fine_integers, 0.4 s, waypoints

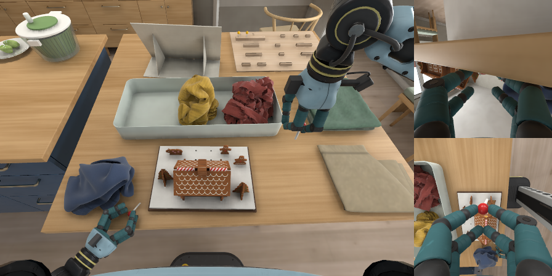R 399 -196 351, 0 0 -100, -100 0 0, 12, tips 19 -14 131, 19 15 131, -19 7 128, -19 -7 129. L 281 259 32, 85 -51 -16, 51 86 1, 29, tips 19 23 131, 19 -23 131, -19 -23 131, -19 22 131. Base. Head 0 55. Camera 124 1 686, 57 0 -82, 0 -100 0
39936,-19640,35076,-22224,22202,-60,1224,1864,-1385,13090,1857,1459,13058,-1857,693,12793,-1857,-684,12853,28140,25860,3220,4678,16795,-3907,2946,1863,2268,13120,1857,-2298,13130,-1857,-2257,13094,-1857,2244,13125,0,0,0,8,9611

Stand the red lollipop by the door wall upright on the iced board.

39924,-19644,35080,-22223,22204,-61,0,1864,-726,12868,1857,505,12688,-1857,483,12699,-1857,-495,12789,28079,25763,2917,4679,16802,-3901,2967,1861,2285,13125,1857,-2226,13113,-1857,-2301,13078,-1857,2208,13062,5,0,1,1,9611
